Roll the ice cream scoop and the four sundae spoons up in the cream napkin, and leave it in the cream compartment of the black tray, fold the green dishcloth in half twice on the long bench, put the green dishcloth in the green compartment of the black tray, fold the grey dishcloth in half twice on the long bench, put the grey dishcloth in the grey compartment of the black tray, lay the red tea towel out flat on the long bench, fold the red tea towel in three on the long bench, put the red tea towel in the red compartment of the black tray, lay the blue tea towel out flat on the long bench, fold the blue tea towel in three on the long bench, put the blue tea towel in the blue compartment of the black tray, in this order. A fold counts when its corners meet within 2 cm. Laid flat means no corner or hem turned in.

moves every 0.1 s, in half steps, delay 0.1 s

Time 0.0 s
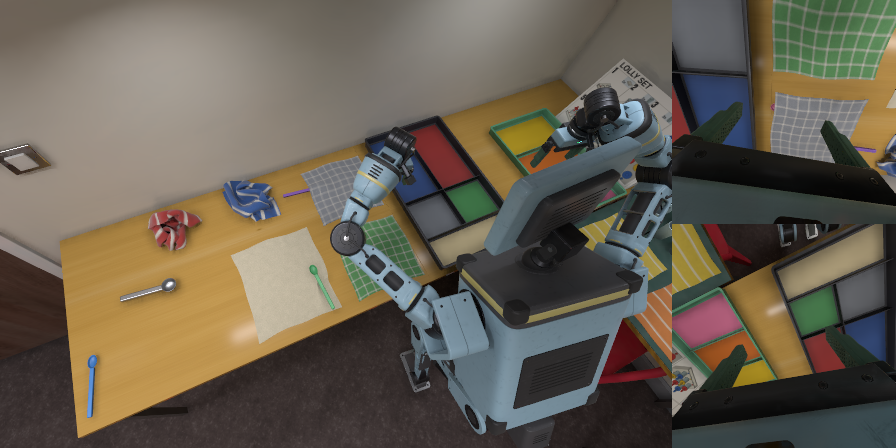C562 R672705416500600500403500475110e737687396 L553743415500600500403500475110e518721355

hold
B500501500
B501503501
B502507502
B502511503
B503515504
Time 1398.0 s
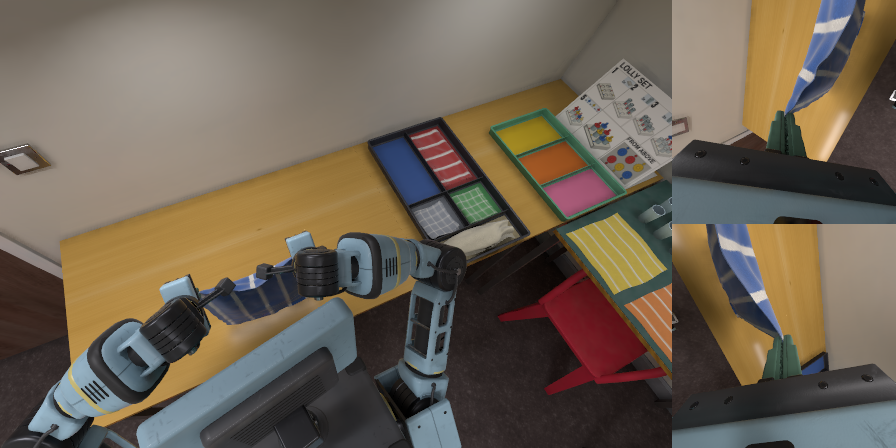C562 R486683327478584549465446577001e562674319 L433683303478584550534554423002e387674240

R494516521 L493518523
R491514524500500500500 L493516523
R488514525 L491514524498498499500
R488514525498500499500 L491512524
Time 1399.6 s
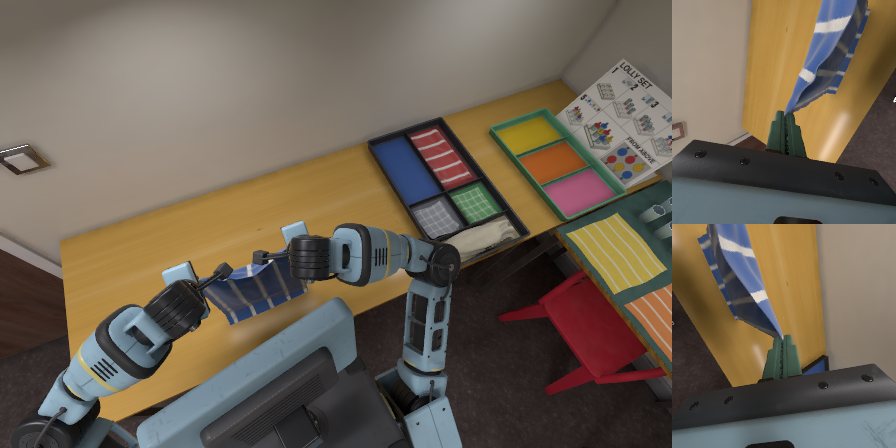C562 R483688335478584549466446577001e561679322 L429689312478585549535553423002e387678244

hold
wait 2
B503500500
B514500499
L499500502 B527499499
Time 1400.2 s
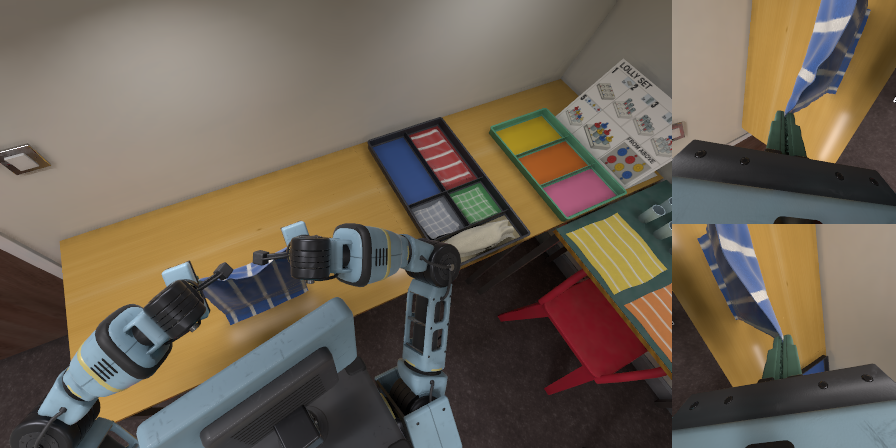C562 R483688335478584549466446577001e561679322 L429689312478584549535553423002e387678244

L496504509498500499500 B533499499
B526500499
hold
hold
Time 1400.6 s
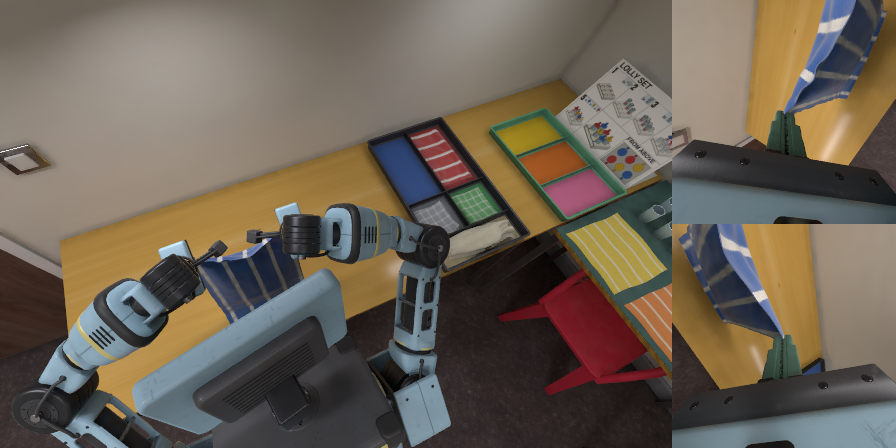C562 R478689348479585548466447578001e557679333 L424690325478585548535552422002e382678255

hold
hold
L497504507
hold
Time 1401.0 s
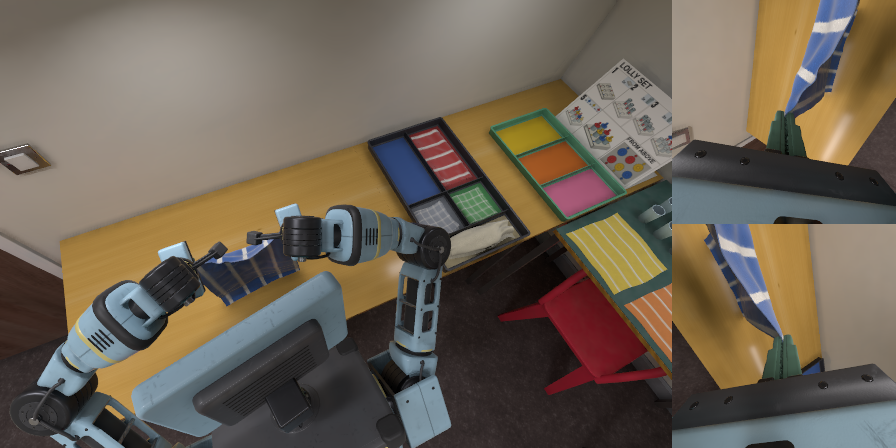C562 R479687346478584549466446577001e557679333 L425688323478585549534553423002e382678255

hold
hold
hold
hold
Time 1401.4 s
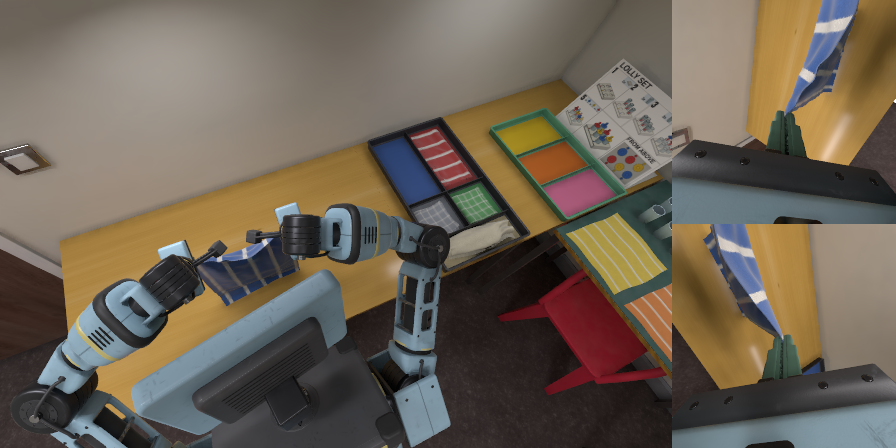C562 R478688346478584549466446577001e557679333 L425689323478585548535553423002e382678255

hold
hold
L500500500
hold
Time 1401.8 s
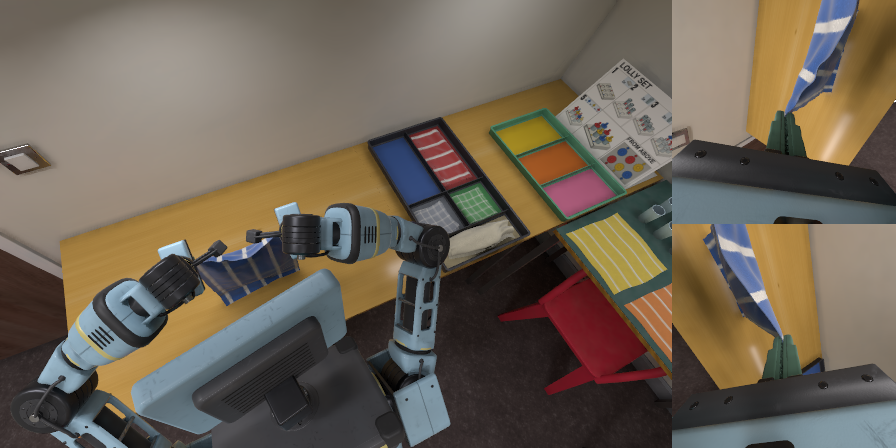C562 R478688346478584549466446577001e556679333 L425689323478585548535553423002e382678255

hold
hold
hold
hold
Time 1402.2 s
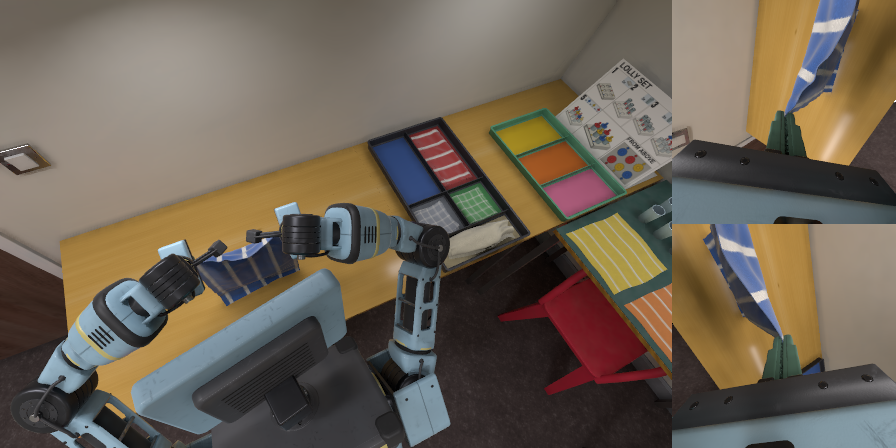C562 R478688347478584549466446577001e556679333 L425689323478585548535553423002e382678255

hold
hold
hold
hold
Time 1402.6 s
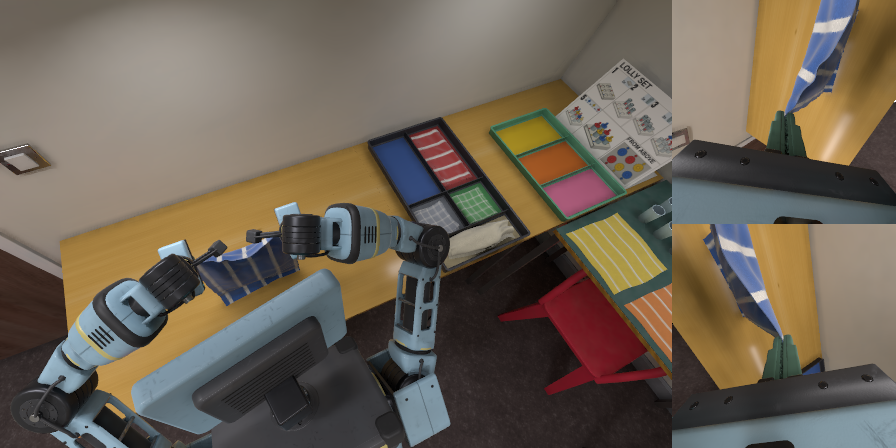C562 R478688347478584549466446577001e556679333 L425689323478585548535553423002e382678255

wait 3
R498506506 L496504505
R493510512498500499500 L493508512498500499500
R488518521496500499500 L490514520496500499500
R484524526494498498500 L488520525496500499500
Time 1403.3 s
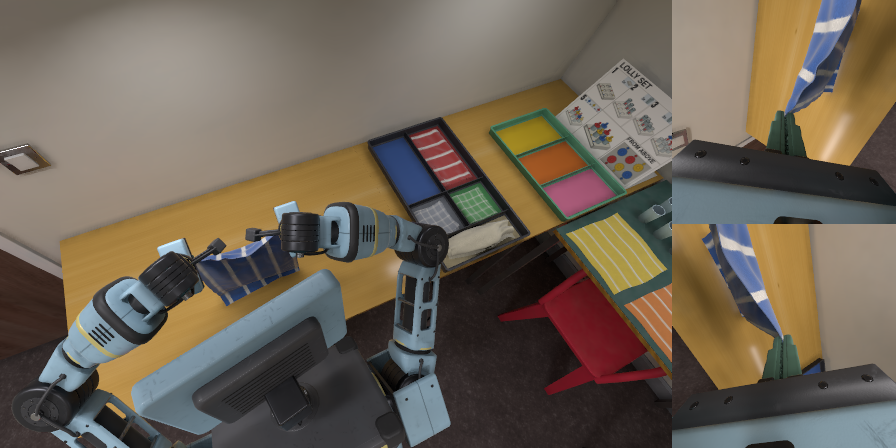C562 R477689348479585548466447578001e556679333 L424690325479585547535552422002e382678256

R485526528494498498500 L485524527496500499500
R487526527496500499500 L485528527496500499500
R488528525495500496500 L488528525497500497500
R487528527494500498500 L490528526495500496500
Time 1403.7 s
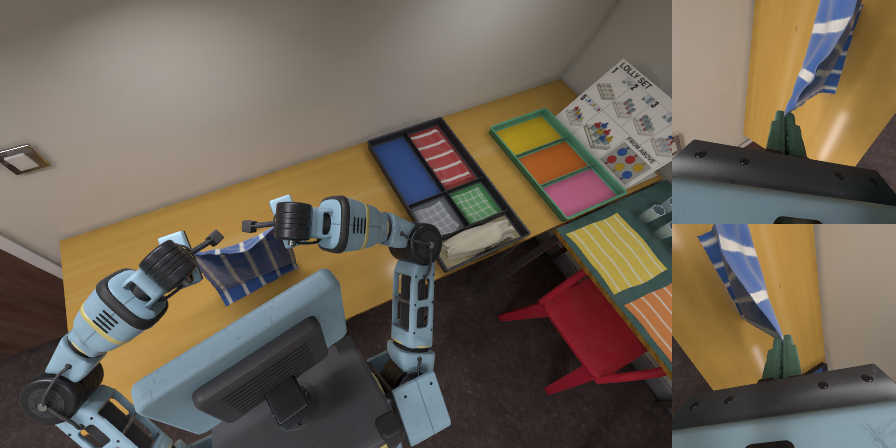C562 R474695354480587545464451580001e554683335 L421695331480587545535549420002e382681258

R487530527494500498500 L488528525494500498500
R489530528494500498500 L488528525494500498500
R488530525494500498500 L490528526494500498500
R487530527494500498500 L490528526494500498500
